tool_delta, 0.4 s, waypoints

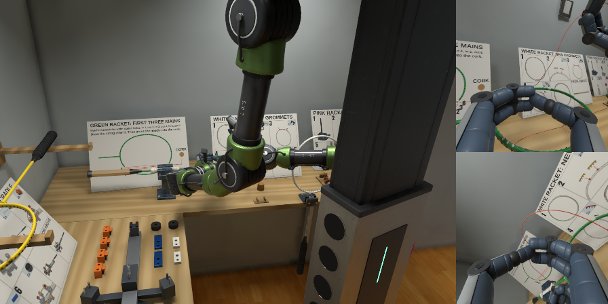R 26 471 1255, -40 14 90, 48 88 8, 0, tips 0 -4 128, 12 4 130, -12 5 130. L -43 588 1233, 17 0 99, 99 -1 -17, 0, tips 0 5 128, 12 -4 130, -12 -4 130. Base. Camera 1561, 1 42 91, 100 -3 0

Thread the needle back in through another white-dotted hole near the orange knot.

Rt500503498i500498499m500498499 L500500500499500500500t500498499i500502499m500502499 B500500500
